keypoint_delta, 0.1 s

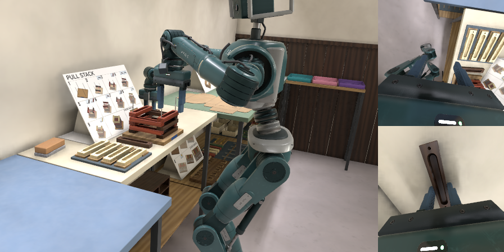R -177 474 1687, 0 100 0, 93 0 -37, 30. L -42 268 1041, 0 100 0, -87 0 49, 66. Base. Camera 493, 2 30 95, 100 -6 0

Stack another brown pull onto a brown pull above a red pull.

R500495500510500496491500504 L500500500 B500500500
